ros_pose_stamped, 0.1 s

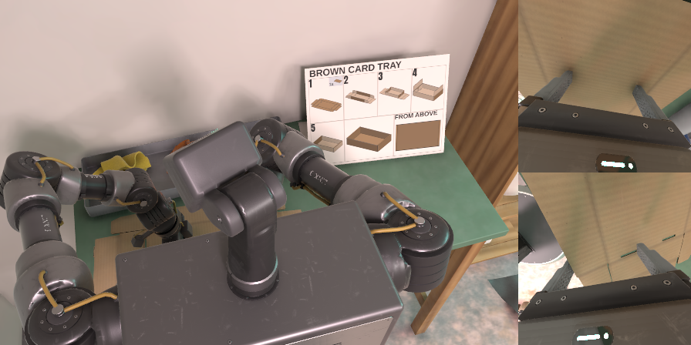R 317 -61 17, 34 -3 -94, 94 -8 34, 110. L 446 99 17, -3 -25 -97, 99 -10 0, 110. Base. Camera -244 54 1203, 59 -14 -79, -25 -97 -2
right_pose: {position: {x: 0.3166, y: -0.0608, z: 0.0168}, orientation: {x: 0.727, y: 0.665, z: 0.118, w: 0.126}}
right_gripper: {position: 0.1100}
left_pose: {position: {x: 0.4455, y: 0.0994, z: 0.0168}, orientation: {x: 0.737, y: 0.663, z: -0.096, w: 0.087}}
left_gripper: {position: 0.1100}
base: {forward: 0.0000, left: 0.0000, turn_left: 0.000}

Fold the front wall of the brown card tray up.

right_pose: {position: {x: 0.3194, y: -0.0616, z: 0.0227}, orientation: {x: 0.726, y: 0.666, z: 0.118, w: 0.127}}
left_pose: {position: {x: 0.4447, y: 0.0990, z: 0.0088}, orientation: {x: 0.738, y: 0.663, z: -0.097, w: 0.087}}
base: {forward: 0.0001, left: 0.0000, turn_left: 0.000}
